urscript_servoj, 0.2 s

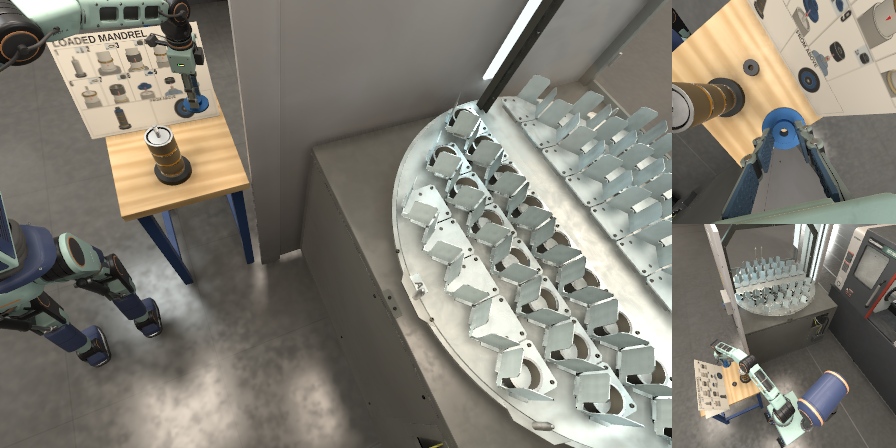R joints 79 61 16 53 -15 68 51, 238 -632 181, 0 0 -100, 90 -45 0, 37. Torso joints 439. Base. Camera -672 -470 1032, 34 -34 -88, -50 -85 14
servoj([1.3801, 1.0617, 0.2878, 0.9198, -0.2642, 1.1917, 0.8964])
rq_move(186)
set_torso([0.439])
set_base([0.000, 0.000, 0.0000])

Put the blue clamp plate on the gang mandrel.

servoj([1.4141, 0.9230, 0.2947, 1.0504, -0.2432, 1.2099, 0.8725])
rq_move(205)
